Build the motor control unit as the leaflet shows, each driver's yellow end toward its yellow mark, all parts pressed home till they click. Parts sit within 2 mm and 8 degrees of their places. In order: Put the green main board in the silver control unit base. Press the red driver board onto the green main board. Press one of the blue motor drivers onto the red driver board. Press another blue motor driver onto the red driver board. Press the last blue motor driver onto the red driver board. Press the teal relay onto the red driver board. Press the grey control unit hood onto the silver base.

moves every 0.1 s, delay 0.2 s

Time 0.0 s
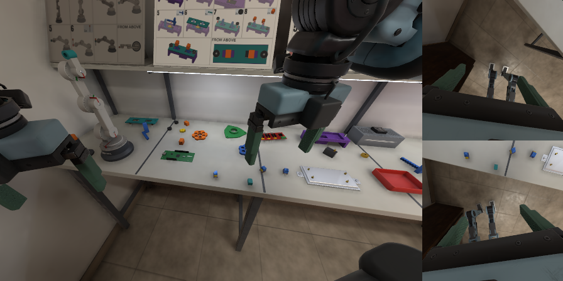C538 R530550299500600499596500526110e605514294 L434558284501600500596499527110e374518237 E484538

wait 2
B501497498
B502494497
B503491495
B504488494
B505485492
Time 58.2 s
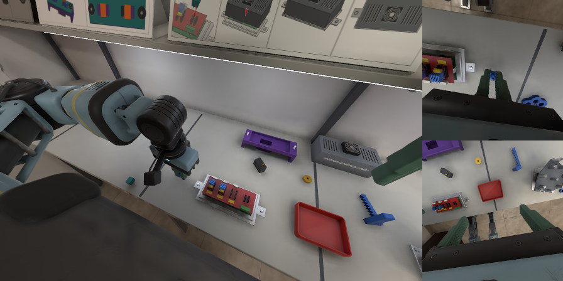C548 R567546266500600499592500460110e622510215 L476599301500600500412500548013e401548317 E523549

L512486495500465500500e515494506
L512487496500465500500e515491505
L512488496500465500500
L512488495500465500500
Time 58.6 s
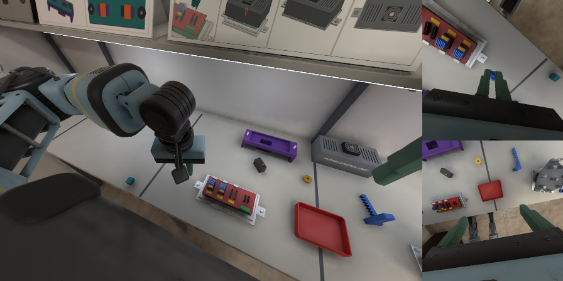C548 R567546266500600499592500460110e622510215 L481592299500600500400500502013e407544319 E523549

L512489495500465500500
L513490495500465500500
L513490496500465500500e515489503
L513491495500465500500e516486502
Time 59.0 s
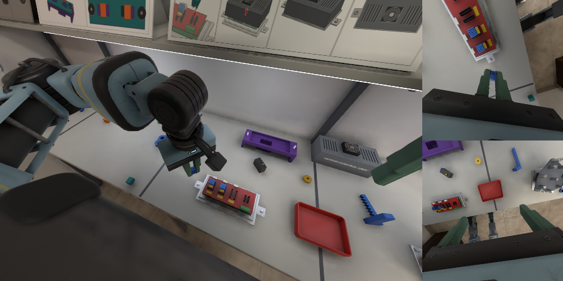C548 R567546266500600499592500460110e622510215 L486587297500600500413500451013e413540321 E523549

L514492494500465500500e518489502
L515493494500465500500
L515493494500465500500
L515495495500465500500
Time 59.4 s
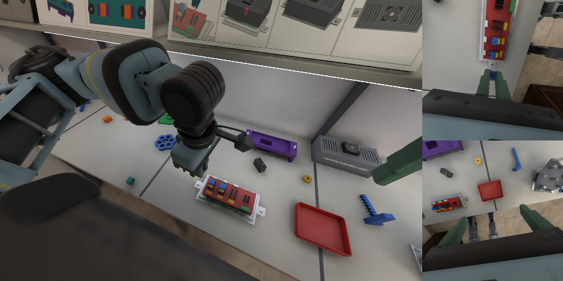C548 R567546266500600499592500460110e622510215 L493582295500600500456500410013e421535322 E523549

L515498494500466500500
L516499494500465499500e516491500
L516500494501465499500
L516502493500465500500
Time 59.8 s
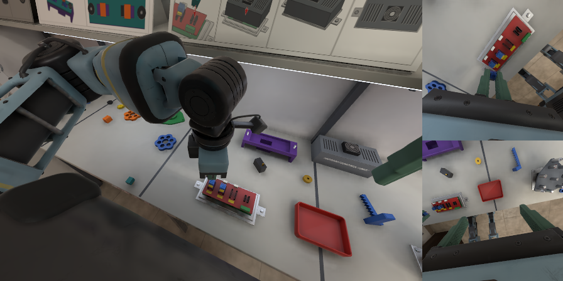C548 R567546266500600499592500460110e622510215 L499580292499600500501500400013e429533323 E523549

L516504494500465500500
L516506494500465500500
L516508494500465499500
L516511493500465499500e517498498
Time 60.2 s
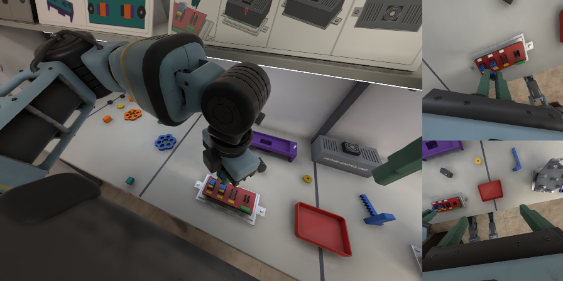C548 R567546266500600499592500460110e622510215 L507581289500600500557500418013e437530323 E523549

L514515494500468500500
L509517496500479500500
L504517498500490499500
L501510500
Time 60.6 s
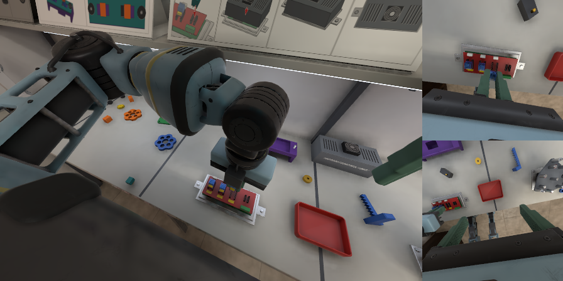C548 R567546266500600499592500460110e622510215 L513586287500600500587500451013e444530322 E523549

L500504500500499500500
hold
hold
L500503500
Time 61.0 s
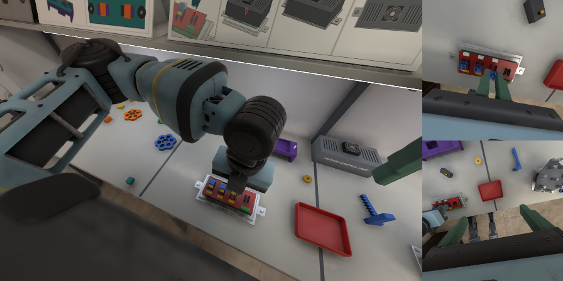C548 R567546266500600499592500460110e622510215 L514591286500600500592500460013e445532322 E523549

L500506500
L500506500
L500504500
L500504500
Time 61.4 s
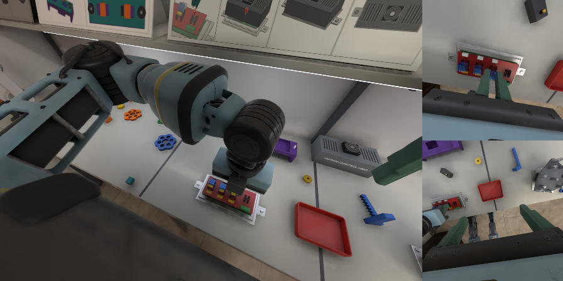C548 R567546266500600499592500460110e622510215 L514593286500600500592500460013e446533322 E523549

L500505500
L500507500
L500508500
L500509500
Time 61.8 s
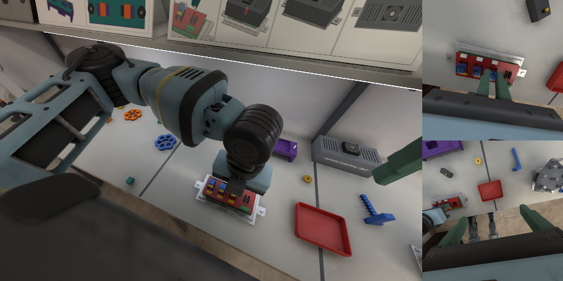C548 R567546266500600499592500460110e622510215 L514594286500600500592500460013e446534322 E523549

L500512500
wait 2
L500505500
L500499500500500500500
L500497500
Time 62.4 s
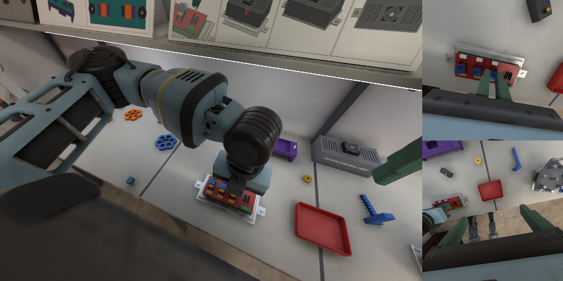C548 R567546266500600499592500460110e623510215 L514595287500600500592500460013e446535323 E523549

hold
hold
hold
L500498500500500500510
L500499500500500500508
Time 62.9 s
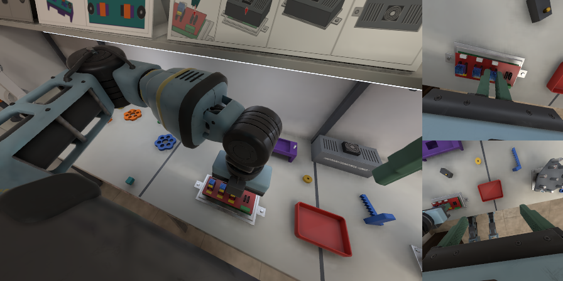C548 R567546266500600499592500460110e622510215 L514595286500600500592500460013e446535322 E523549

hold
hold
hold
hold
L499491500e499491499
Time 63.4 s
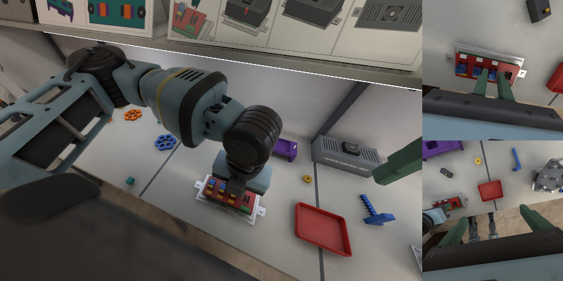C548 R567546266500600499592500460110e622510215 L514595287500600500592500460021e446535322 E523549

L495482501
L481480503498500501500
L464484505495499502516
L453490508493498502500
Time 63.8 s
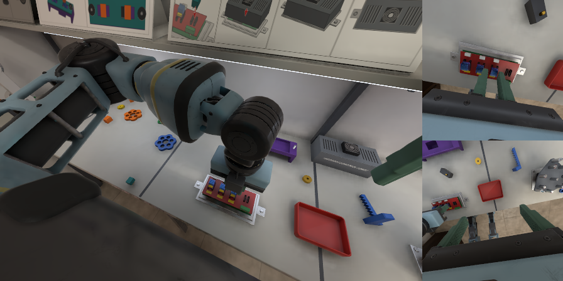C548 R567546266500600499592500460110e622510215 L512590287500600500592500460021e444532322 E523549

L448496509493498502500
L446501509493498503500
L446505509493499504500e442506488
L447508509493499504500
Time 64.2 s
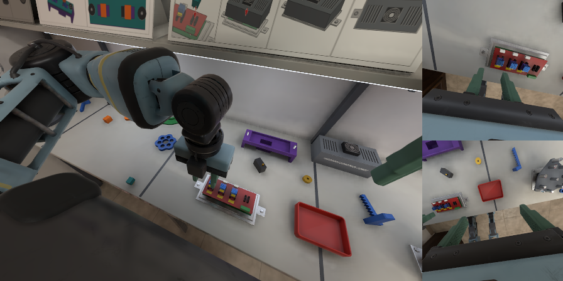C548 R567546266500600499592500460110e623511215 L491586290498600490593499462037e424533323 E523549

L446509508493498503500
L447510508493498503500
L447510508493499504500
L451511507494499503500
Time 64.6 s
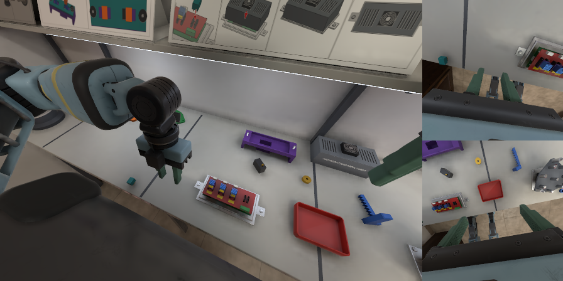C548 R567547266500600499592500460110e623511215 L471590294494598481593499464037e398538316 E523549

L455510506496498502500
L460509504497499503500
L468508503498499502500
L476506502498499501500
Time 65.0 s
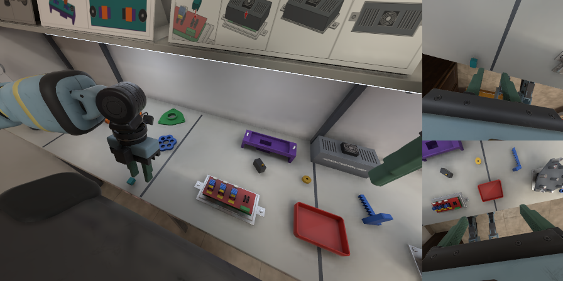C548 R567547266500600499592500460110e623511215 L447595298491596472594499467037e377542302 E523549

L483504502
L491502501499500501500
hold
hold
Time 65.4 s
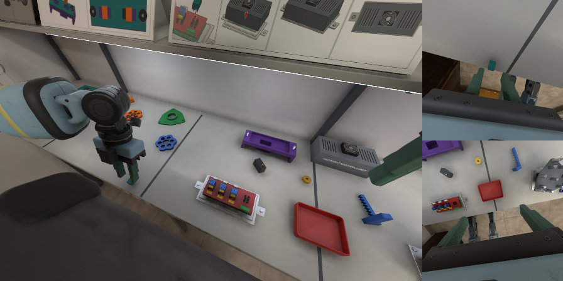C548 R567547266500600499592500460110e623511215 L437598299490595469595499468037e369544293 E523549

hold
hold
L499508500501501500500
L499515501
L499516501
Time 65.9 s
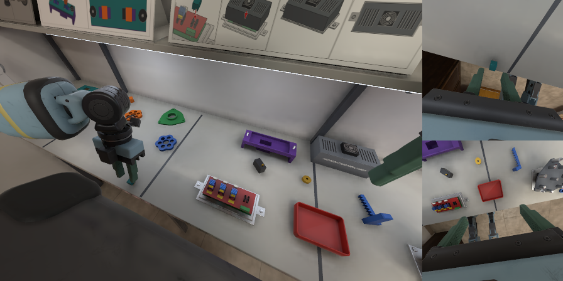C548 R567547266500600499592500460110e623511215 L437598299490594469595500467037e369544293 E523549

L500513500
L500507500
hold
L500500500
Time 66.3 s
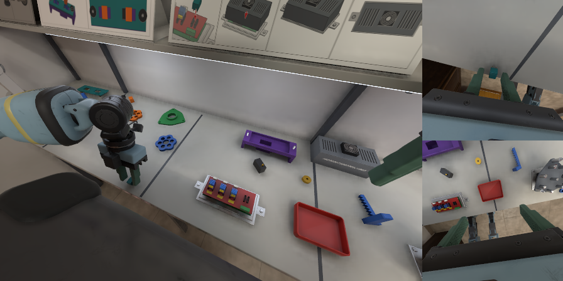C548 R567547266500600499592500460110e623511215 L437603299489595470594500467037e369545293 E523549

L500500500500500500470
hold
hold
hold
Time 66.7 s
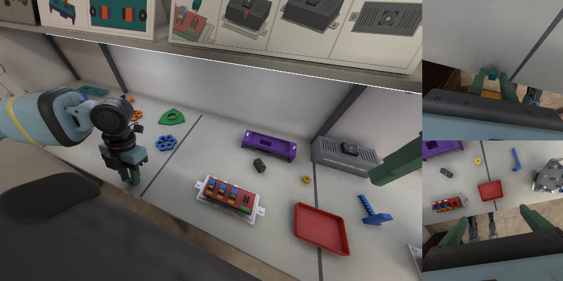C548 R567547266500600499592500460110e623511215 L437605299489595470594500467024e369545293 E523549

hold
hold
L504490499
L511481498
L527478495499501500500
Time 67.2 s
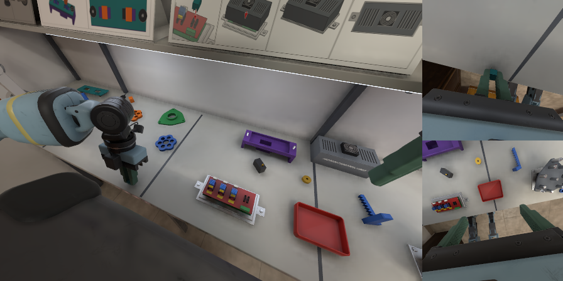C548 R567547266500600499592500460110e623511215 L437604299489595470594500467014e369545293 E523549

L542480492
L552483490500501500500e546493540
L557484489500501500500e554489540
L558485488500502500500
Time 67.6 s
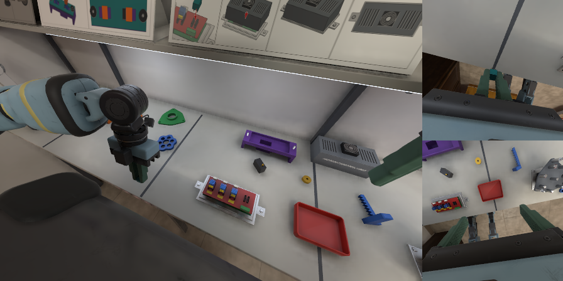C548 R567547266500600499592500460110e623511215 L448596297489594469594500466014e378544302 E523549

L558487487500502499500
L558488488
L558489488501501499500
L558492488e562492512
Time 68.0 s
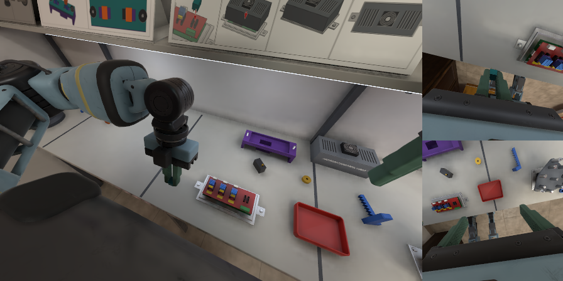C548 R567547266500600499592500460110e623511215 L476589290487595470593501463014e403540318 E523549

L559494489500501499500e562491506
L557497491500502499500
L555502493
L547507494
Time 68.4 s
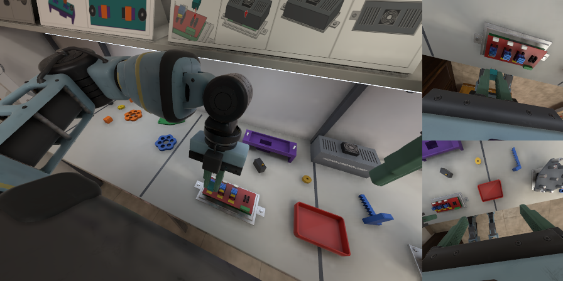C548 R567547266500600499592500460110e622511215 L502585285487595471592501461014e432537324 E523549

L537510496500501500500
L523514499
L510515501
L502510501
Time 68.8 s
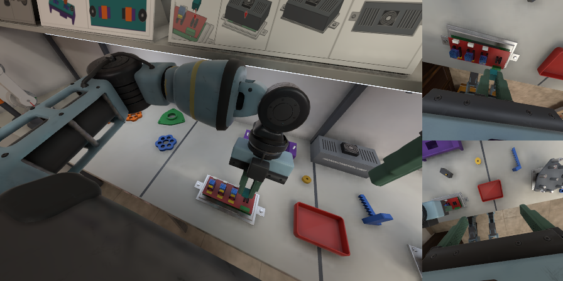C548 R567547266500600499592500460110e622511215 L521588282486595471591501459014e453538321 E523549

hold
hold
hold
L500503500
L500506500
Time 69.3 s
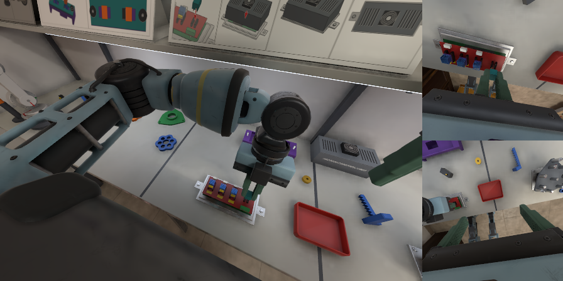C548 R567547266500600499592500460110e623511215 L522591283487595471592501460014e456540321 E523549

L500506500
L500504500
L500504500
L500505500
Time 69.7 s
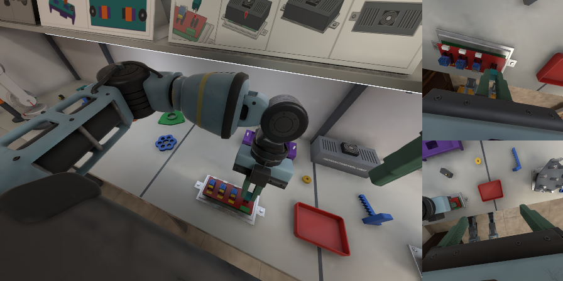C548 R567547266500600499592500460110e623511215 L522593283487595471592501460014e456541321 E523549

L500507500
L500508500e500500500
L500509500
L500510500
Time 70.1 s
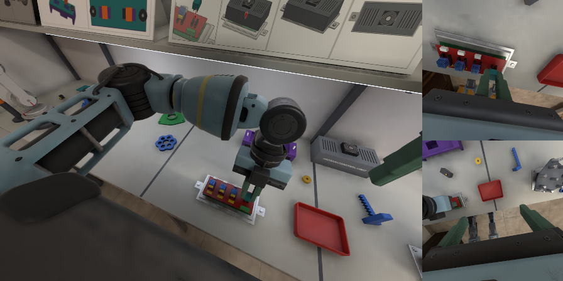C548 R567547266500600499592500460110e623511215 L522595283487595471592501460014e456542321 E523549

hold
hold
L500502500
L500499500
L500498500
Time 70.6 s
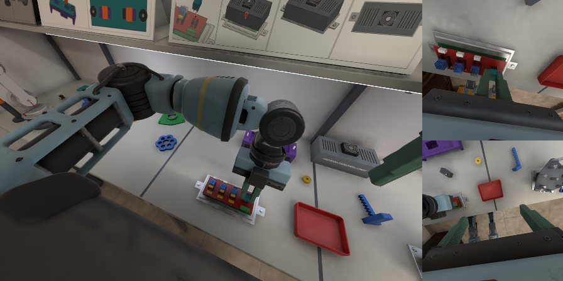C548 R567547266500600499592500460110e623511215 L522596283487595471591501460014e456542321 E523549

hold
hold
L500499500500500500510
L500500500500500500508
hold
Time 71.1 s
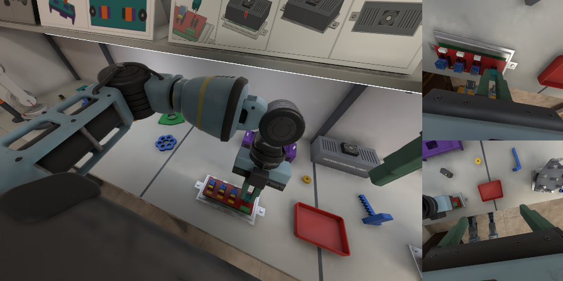C548 R567547266500600499592500460110e623511215 L522596283487595471592501460014e456542321 E523549

hold
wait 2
R503507503501505505482 L498490501
R506515507503511510500 L494480502
R510523509505516515500 L480477507502500499500
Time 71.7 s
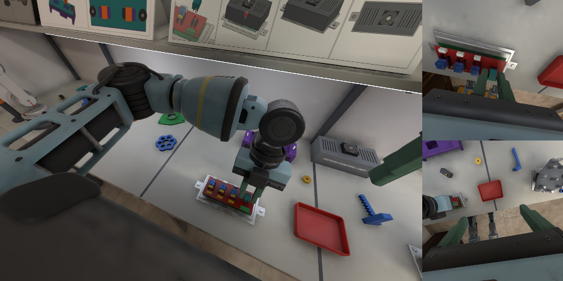C548 R567548266499600500592501460107e623511215 L522595283487595471592501460022e456542321 E523549

R511526511506519517500 L464480513504500498500
R512527513505520519500 L453486518505500498500
R512528514505520520500 L448490521505500498500e443489502
R514529516505521520500 L446494523505500498500
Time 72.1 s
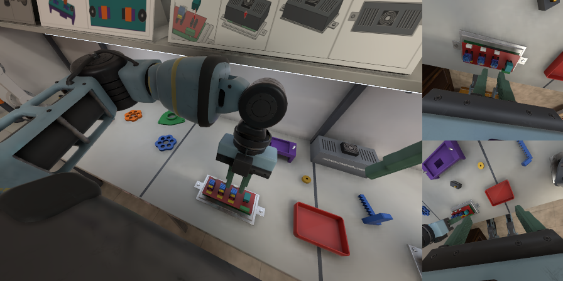C548 R571558270477597510576524439092e629521207 L511586287489596475592500460022e446537323 E523549

R514528517505520519500 L447496523504500498500
R515527519503520520500 L446498524504500499500
R516525522502520521500 L446499524504500499500
R517523526500518520500 L447500524504501499500
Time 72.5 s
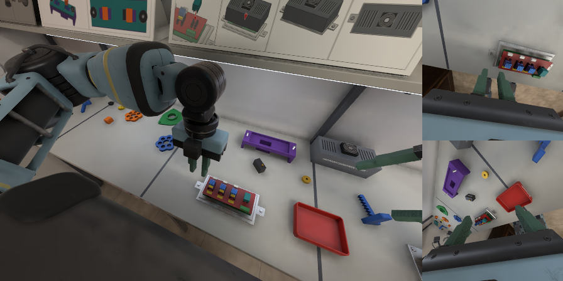C548 R577569277457587525547545424092e632534194 L490584296492598481592500460022e419535322 E523549

R519521528498516519500 L447501524504501499500e444503474
R520518531496515518500e500507512 L446501524504500499500e445503469
R520514532494514517500 L446501524504500499500e449505465
R521509535491512516500 L446501524504500499500
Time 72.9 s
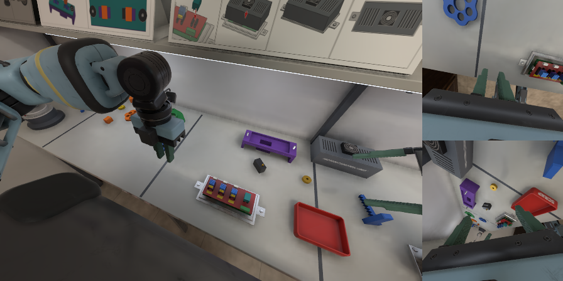C548 R585580289440570540505553415092e633541190 L464583307495599488591500459022e393536313 E523549

R522509536488511515500 L447501524504500499500
R521506536486510513500 L450501523504500499500
R520506533484510510500 L452501521504500499500
R517506527483509507500e490497539 L459501518503500499500
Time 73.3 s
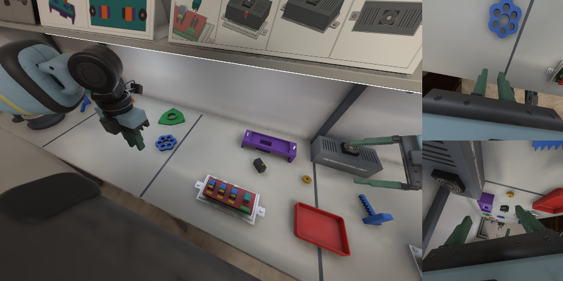C548 R595585304432561541478537410092e632544202 L441584318498600494591500459022e372539297 E523549

R514507522482508505500e488495535 L466501516503500499500
R511508516484507504500e489495531 L474501512
R508509510486505502500e491500524 L481501508502500500500
R504504505492503500500e495500513 L490500504
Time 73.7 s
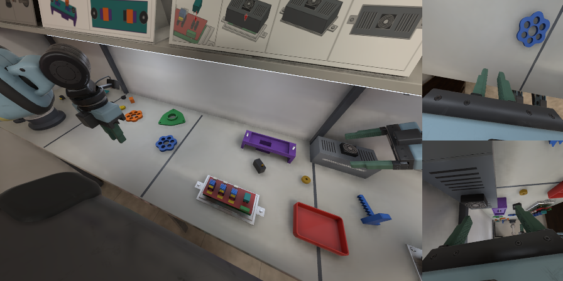C548 R602589316430563534464510407092e628545219 L424585326500600499591500459022e362542284 E523549

hold
R501499500
hold
hold
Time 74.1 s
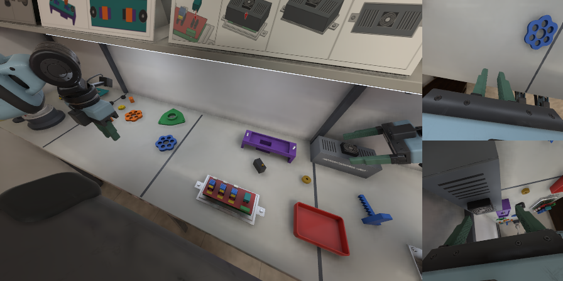C548 R604590317431566530460500408092e626544226 L420585328500600500591500459022e360542280 E523549

hold
hold
Re500509499
Re500515498
Re500515499
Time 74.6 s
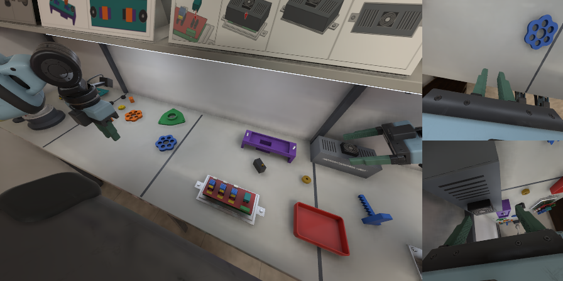C548 R604590317431566530460500408092e626544225 L420585328500600500591500459022e360542280 E523549

Re500513500
R500500500e499514500
Re498515501
Re498513501
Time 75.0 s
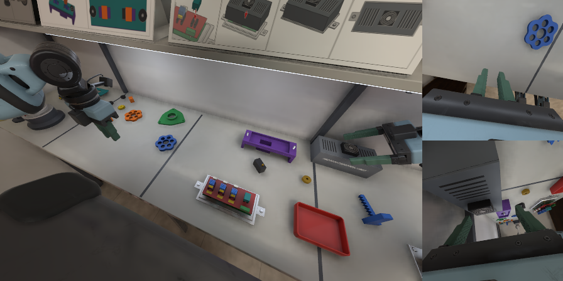C548 R604589317431566530460500408092e626549225 L420585327500600500591500459022e360542280 E523549

Re497515502
R500500500e497515502
Re498509502
hold
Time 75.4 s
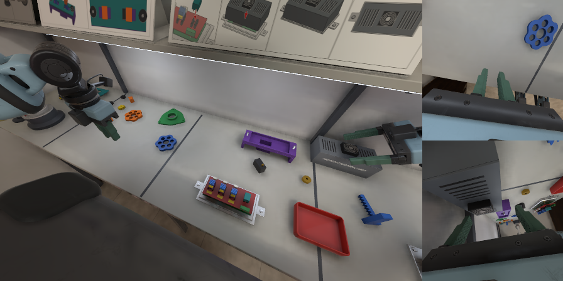C548 R604590317431566530460500408092e625556225 L420585328500600500591500459022e360542280 E523549

hold
hold
R502504506499500499500
R504508512498500496500
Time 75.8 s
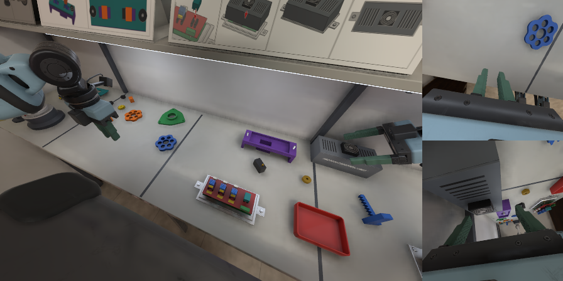C548 R604589317431566530460500408092e624558225 L420585328500600500591500459022e360542280 E523549

R503514510496500491500
R502518504494500486500
R500519500493501483500
R500517500493501483500
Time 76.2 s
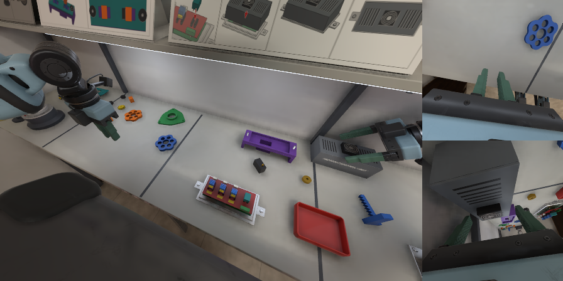C548 R605594320437573527460499408092e622557230 L420585327500600500591500459022e360542280 E523549

R500516500493500483500
R499515500493500483500
R499513500493500484500
R500511500493500484500
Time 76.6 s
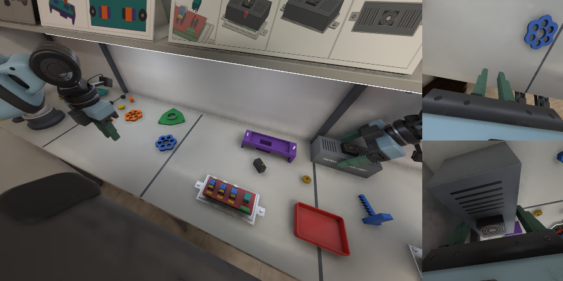C548 R605602321459589518460500408092e621555233 L420585327500600500591500459022e360542280 E523549

R500509500493500483500
R500507500493500483500
R500505500493500484500
R500504500493500485500
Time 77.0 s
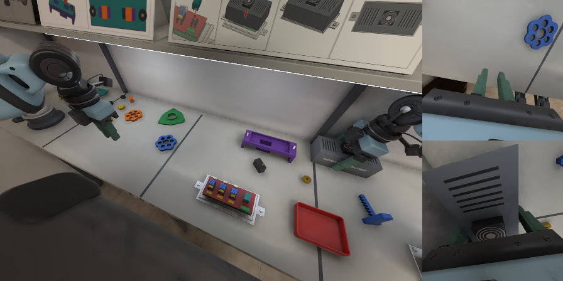C548 R605606320482598508460500408092e618552238 L420585328500600500591500459022e360542280 E523549

R500502500496500490500
hold
hold
R500500500499500500477
